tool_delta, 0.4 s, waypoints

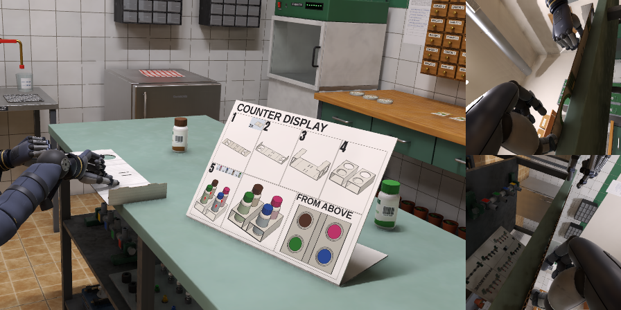R -295 499 1370, 79 39 47, -51 2 86, 19, tips 14 23 124, 14 72 125, 6 43 74, -10 40 66, -21 39 59. L -498 506 1568, 91 9 40, -35 68 65, 19, tips 15 -23 124, 15 -71 125, 6 -43 74, -10 -40 66, -22 -39 59. Base. Camera 510, 2 29 96, 100 -6 0

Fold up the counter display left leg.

R506499502500501499501t501500500i501500500m500500499r500500500l500500499 L497502540497498521499t500500500i500501500m500500500r500500501l501500500 B500500500
